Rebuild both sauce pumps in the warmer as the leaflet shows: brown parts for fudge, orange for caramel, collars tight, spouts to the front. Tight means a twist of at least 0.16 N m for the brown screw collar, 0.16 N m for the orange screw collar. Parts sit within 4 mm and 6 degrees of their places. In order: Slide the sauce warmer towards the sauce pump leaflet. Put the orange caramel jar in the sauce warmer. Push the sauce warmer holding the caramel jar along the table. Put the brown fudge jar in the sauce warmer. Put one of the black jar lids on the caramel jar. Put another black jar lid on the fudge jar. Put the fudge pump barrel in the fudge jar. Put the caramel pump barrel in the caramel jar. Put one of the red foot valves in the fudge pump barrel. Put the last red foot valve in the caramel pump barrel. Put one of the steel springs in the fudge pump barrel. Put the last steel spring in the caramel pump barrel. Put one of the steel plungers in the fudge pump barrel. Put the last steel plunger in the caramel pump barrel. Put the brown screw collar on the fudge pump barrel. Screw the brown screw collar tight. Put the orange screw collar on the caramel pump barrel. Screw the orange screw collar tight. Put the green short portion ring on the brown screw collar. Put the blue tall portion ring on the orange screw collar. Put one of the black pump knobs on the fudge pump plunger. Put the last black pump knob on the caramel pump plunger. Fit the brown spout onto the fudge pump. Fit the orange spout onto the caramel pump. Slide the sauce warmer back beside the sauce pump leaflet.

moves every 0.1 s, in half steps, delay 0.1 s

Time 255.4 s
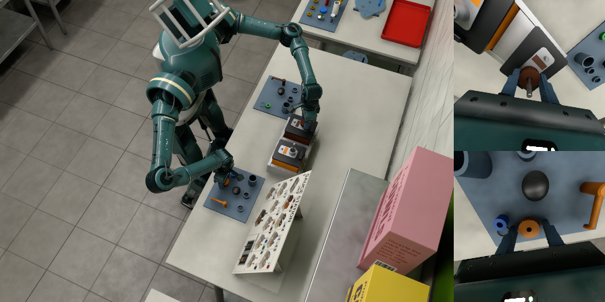C558 R484914463499600500461500408052e430827422 L572879517499600500502500600039e555819590

L500500500500572500500
L500500500500570500500
L500500500500570500497
L500500500500572500497
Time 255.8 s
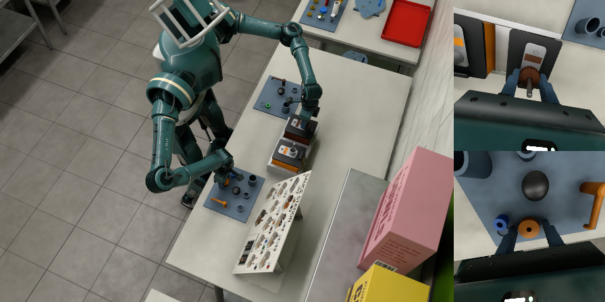C558 R484914463499600500461500408052e430827422 L572880517500600501554500584039e555818590

L500500500500556500497
L500500500500526500497
hold
hold
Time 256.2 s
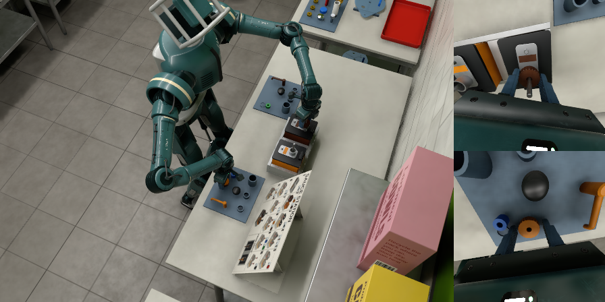C558 R484914463499600500461500408052e430827422 L572880517500600501573500568039e555817590

L500500500500500500521
hold
hold
hold
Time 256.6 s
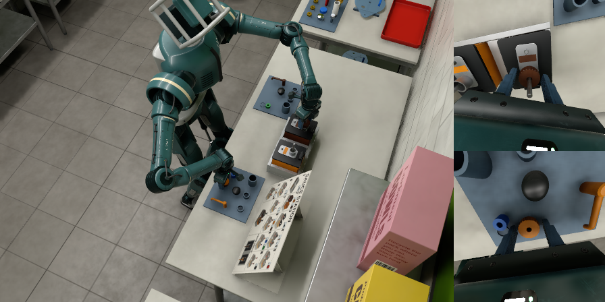C558 R484914463499600500461500408052e429827422 L572880517500600501573500568059e555817590

hold
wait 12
L500500500500486500500
L500500500500462500500
L500500500500444500500
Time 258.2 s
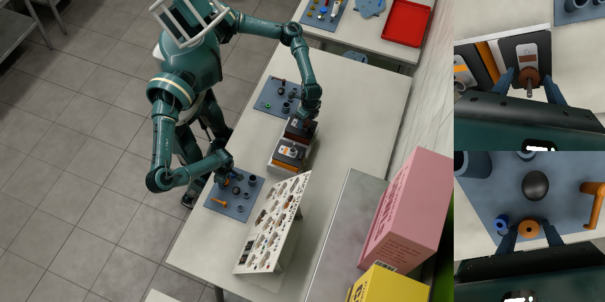C558 R484914463499600500461500408052e429827422 L572880517500600501567500574060e555818590

L500500500500440500500
L500500500500440500500
L500500500500440500500
L500500500500440500500
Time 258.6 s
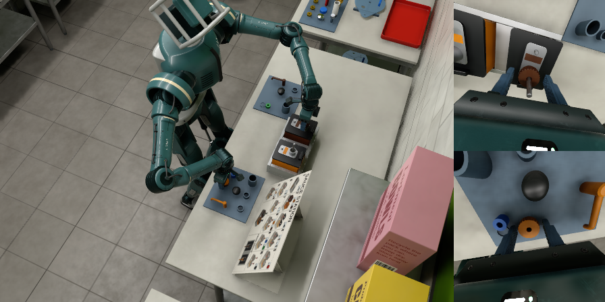C558 R484914463499600500461500408052e430827422 L572879517500600501528500596060e555818590

L500500500500440500500
L500500500500438500500
L500500500500438500500
L500500500500440500500
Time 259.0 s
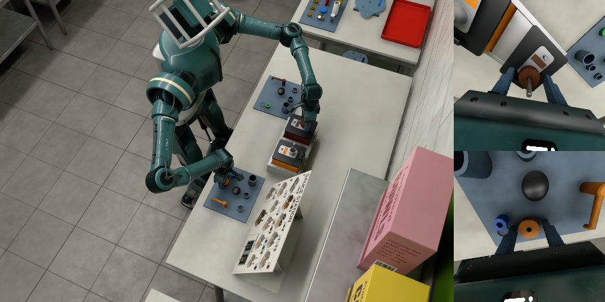C558 R484914463499600500461500408052e430827422 L572879517500600500481500598060e555819590

L500502500500440500500
L500502500500440500500
L501500498500440500500
L501498498500440500500
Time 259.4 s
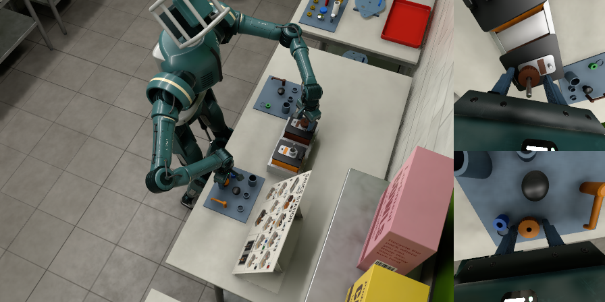C558 R484914463499600500461500408052e430827422 L572880517499600500439499580060e555820590

L498500499500438500500
L498500499498440499500
L500500500498440499500
L502500501500438500500
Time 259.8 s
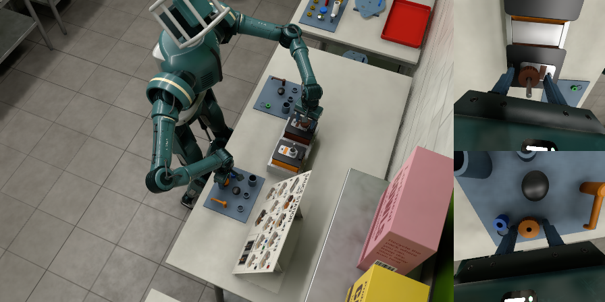C558 R484914463499600500461500408052e430827422 L572880517500600499410500544060e555820590

L499500502502440501500
L497500501500440500500
L500500500500440500500
L502500501500440500500
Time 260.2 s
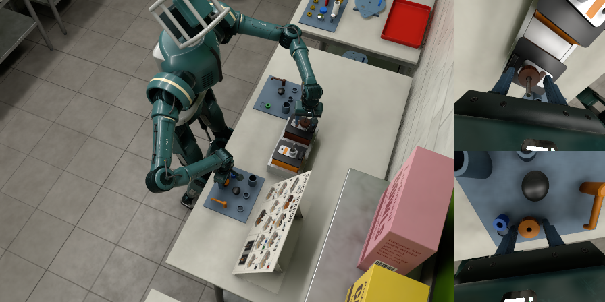C558 R484914463499600500461500408052e430827422 L572880517500600499400500499060e554821590

L501500498500440500500
L500500500500438500500
L500500500500440500500
L500500500500440500500
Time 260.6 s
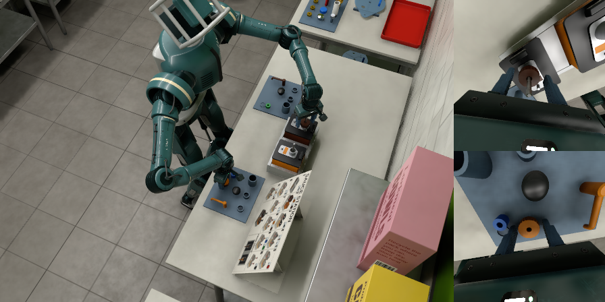C558 R484914463499600500461500408052e429827422 L572880517500600499411500454060e554822590

L500500500500454500500
L500500500500478500500
hold
hold
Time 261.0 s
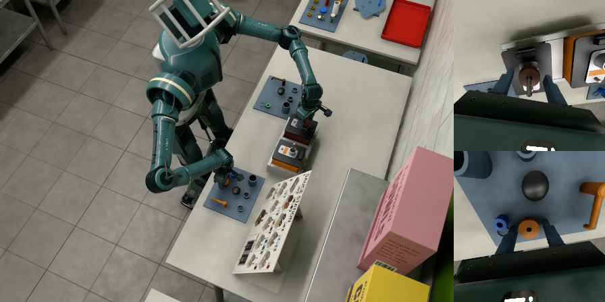C558 R484914463499600500461500408052e429827422 L572880517500600499427499432060e554823590

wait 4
L500500500500500500497
L500500500500500500497
L500500500500500500497
L500500500500500500497
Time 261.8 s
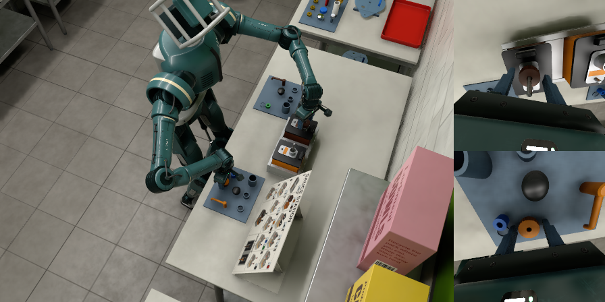C558 R484914463499600500461500408052e430827422 L572880517500600499427500432057e554823590

hold
L500500500500500500497
hold
L500500500500500500497
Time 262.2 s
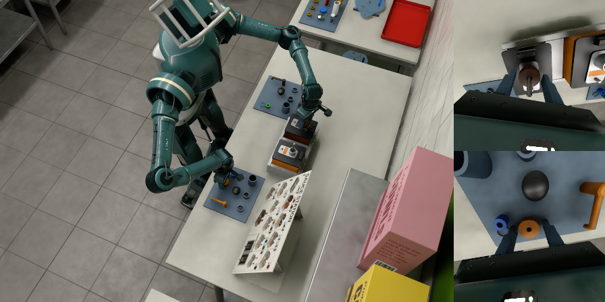C558 R484914463499600500461500408052e429827422 L572880517500600499427500432051e554823590

hold
L500500500500500500497
hold
L500500500500500500497
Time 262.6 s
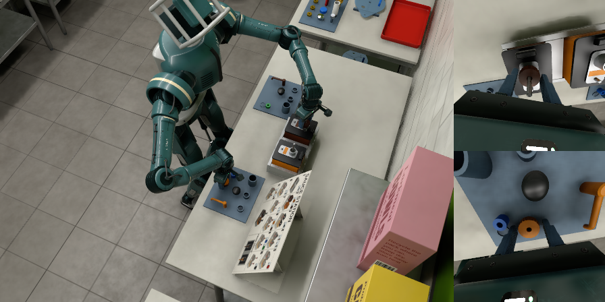C558 R484914463499600500461500408052e430827422 L572880517500600499427500432045e554823590

hold
L500500500500500500497
hold
L500500500500500500497
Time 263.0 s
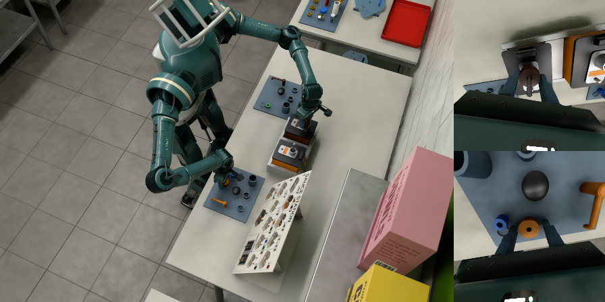C558 R484914463499600500461500408052e429827422 L572880517500600499427500432039e554823590

hold
L500500500500500500497
L500500500500500500497
L500500500500500500497
L500500500500500500497
L500500500500500500497
L500500500500500500497
L500500500500500500497
L500500500500500500497
L500500500500500500497
L500500500500500500497
L500500500500500500497
L500500500500500500497
L500500500500500500497
L500500500500500500497
L500500500500500500497
L500500500500500500497
L500500500500500500497
L500500500500500500497
L500500500500500500497
L500500500500500500497
L500500500500500500497
L500500500500518500497
L500500500500550500497
L500500500500570500497
L500500500500576500497
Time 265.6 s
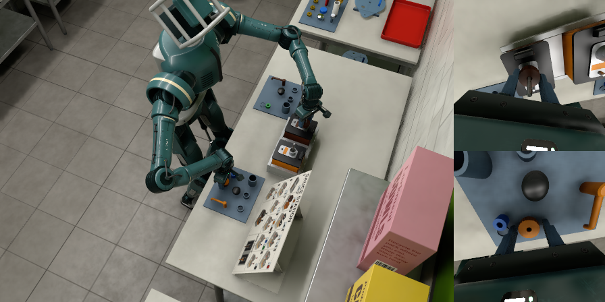C558 R484914463499600500461500408052e430827422 L572880517500600499412500452039e554822590

L500500500500578500497
L500500500500580500497
L500500500500578500497
L500500500500578500497
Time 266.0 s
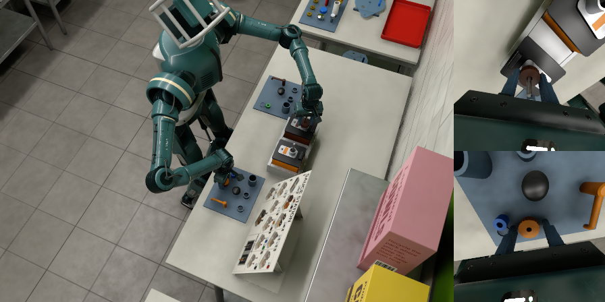C558 R484914463499600500461500408052e430827422 L572880517500600500401500510039e555821590

L500500500500578500497
L498500499500578500497
L498500499500578500497
L500500500500578500500
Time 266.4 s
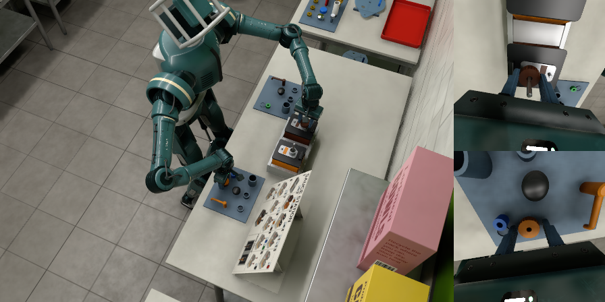C558 R484914463499600500461500408052e430827422 L572880517499600500423500564039e555820590

L500500500500578500500
L500502500500580500500
L500502500500578500500
L500502500500578500497
